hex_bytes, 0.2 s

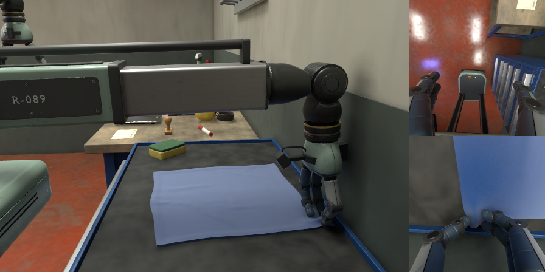R 210 316 545, 7 100 0, -15 1 99, 18, tips 0 -19 146, 12 16 146, -12 15 147. L -565 93 1036, 0 100 0, 100 0 4, 126, tips 0 75 145, 12 -74 147, -12 -74 147. Camera 335, 0 29 96, 100 2 0

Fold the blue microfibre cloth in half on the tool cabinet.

800820803800800800EDC80083D7FD8007DA8078007DD806800800800800800800000800800800800800800800800800
